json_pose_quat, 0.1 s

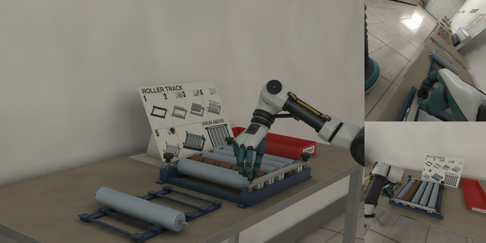R 502 -260 97, 0 0 -100, 30 95 0, 23, tips 17 27 124, 25 65 126, 6 65 125, -10 43 55, -22 42 51. Base. Camera 101 1214 532, 38 -90 -19, -92 -40 5
{"arm": {"position": [0.502, -0.260, 0.097], "rotation": [0.001, -0.151, -0.989, 0.001], "gripper": 0.023, "thumb": [0.017, 0.027, 0.124], "index": [0.025, 0.065, 0.126], "middle": [0.006, 0.065, 0.125], "ring": [-0.010, 0.043, 0.055], "little": [-0.022, 0.042, 0.051]}, "base": [0.000, 0.000, 0.000]}

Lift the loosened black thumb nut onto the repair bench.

{"arm": {"position": [0.502, -0.260, 0.099], "rotation": [0.001, -0.068, -0.998, 0.001], "gripper": 0.007, "thumb": [0.019, 0.056, 0.113], "index": [0.021, 0.046, 0.119], "middle": [0.006, 0.052, 0.119], "ring": [-0.010, 0.043, 0.056], "little": [-0.021, 0.041, 0.051]}}
